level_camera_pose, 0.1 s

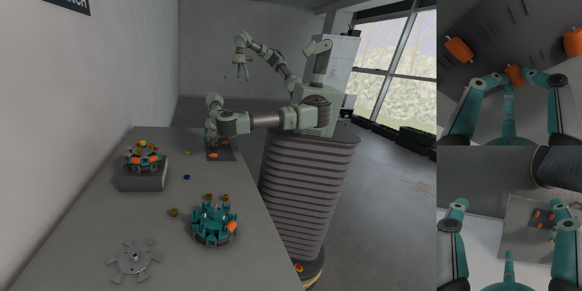R 140 148 1484, 0 100 0, -20 0 -98, 142, tips 0 -82 147, 71 41 147, -71 41 147. L -4 472 1094, 0 100 0, 10 0 -99, 16, tips 0 31 146, 7 -5 144, -6 -5 145. Base. Camera 513, 3 41 91, 100 -7 0
R535537621500600500480500402142t500500500i500500500m500500500 L499618523500600500510500401016t500500500i500500500m500500500 B500500500

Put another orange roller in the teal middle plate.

L501613512499600497501497400001t500489496i495507496m506508496
